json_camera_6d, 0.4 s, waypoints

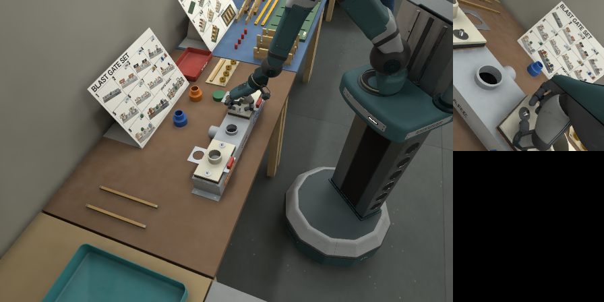R 54 -160 1281, 6 63 78, -98 -10 16, 19, tips 17 23 106, 17 71 108, 6 43 74. Base. Camera 1801, -4 -63 -78
{"arm": {"position": [0.054, -0.160, 1.281], "rotation": [-0.177, 0.773, -0.609, -0.982, -0.100, 0.159], "gripper": 0.019, "thumb": [0.017, 0.023, 0.106], "index": [0.017, 0.071, 0.108], "middle": [0.006, 0.043, 0.074]}, "base": [0.000, 0.000, 0.000]}

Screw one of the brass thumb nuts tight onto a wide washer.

{"arm": {"position": [0.043, -0.206, 1.280], "rotation": [-0.242, 0.765, -0.597, -0.968, -0.151, 0.199], "gripper": 0.019, "thumb": [0.017, 0.024, 0.106], "index": [0.017, 0.071, 0.108], "middle": [0.006, 0.044, 0.074]}, "base": [0.000, 0.000, 0.000]}
